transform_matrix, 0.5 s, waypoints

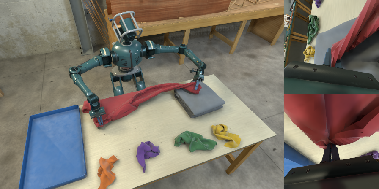R 586 -385 856, 41 8 -91, -2 100 8, 4. L 566 442 946, 57 -50 -65, -70 12 -71, 5. Base. Camera 1432 -355 1938, -67 24 -70, 34 94 0
right matrix: -0.911 -0.018 0.413 0.586 0.015 0.997 0.078 -0.385 -0.413 0.077 -0.907 0.856; gripper: 0.004
left matrix: -0.432 -0.696 0.574 0.566 -0.857 0.119 -0.501 0.442 0.280 -0.709 -0.648 0.946; gripper: 0.005
base: 0.000 0.000 0.000

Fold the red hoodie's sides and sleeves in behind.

right matrix: -0.910 -0.016 0.415 0.594 0.016 0.997 0.073 -0.386 -0.415 0.074 -0.907 0.853; gripper: 0.000
left matrix: -0.439 -0.682 0.585 0.572 -0.858 0.124 -0.498 0.441 0.267 -0.721 -0.640 0.946; gripper: 0.000
